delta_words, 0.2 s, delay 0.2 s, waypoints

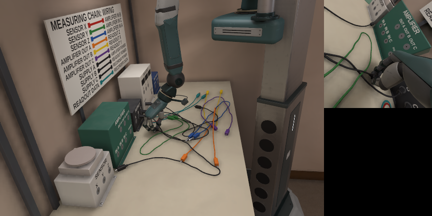R -83 550 925, -9 98 15, -86 0 -51, 8, tips 12 32 124, 23 52 126, 6 58 124. Base. Camera 567, -4 44 90, 100 9 0

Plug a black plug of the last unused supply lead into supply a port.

R right 0 tipaway 0 open 5t500497500i500504500m500503500 B500500500
